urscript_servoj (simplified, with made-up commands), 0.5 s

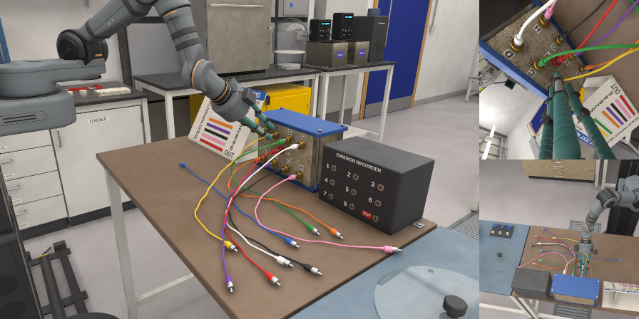R joints -6 60 51 109 96 47 -78, 651 -272 155, 76 0 -65, -65 0 -76, 29. Torso joints 923. Base. Camera 2 -1072 473, 53 77 -37, 82 -57 0
servoj([-0.1106, 1.0543, 0.8909, 1.9070, 1.6760, 0.8199, -1.3527])
rq_move(198)
set_torso([0.923])
set_base([0.000, 0.000, 0.0000])

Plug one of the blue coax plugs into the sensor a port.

servoj([-0.0031, 1.0713, 0.7734, 2.0485, 1.2929, 0.9669, -1.4046])
set_base([0.000, 0.000, -0.0001])
